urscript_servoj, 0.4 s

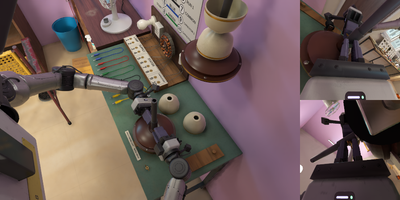R joints 29 17 -48 88 110 -47 34, 481 67 110, 0 100 -8, -35 -8 -93, 16. L joints 28 41 -48 88 143 -57 112, 481 131 107, 0 -100 0, -86 0 52, 12. Torso joints 325. Base. Camera 308 -250 866, 23 52 -83, 90 -43 -2
servoj([0.5112, 0.2992, -0.8346, 1.5334, 1.9257, -0.8185, 0.5851]) # right
rq_move(213) # right
servoj([0.4968, 0.7105, -0.8397, 1.5423, 2.4905, -0.9957, 1.9628]) # left
rq_move(223) # left
set_torso([0.325])
set_base([0.000, 0.000, 0.0000])

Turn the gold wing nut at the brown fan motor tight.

servoj([0.5635, 0.3299, -0.9257, 1.5236, 2.0297, -0.7522, 1.2564]) # right
servoj([0.4525, 0.6775, -0.7558, 1.5438, 2.4167, -1.0288, 1.6558]) # left
rq_move(255) # left
set_base([0.000, 0.000, 0.0001])
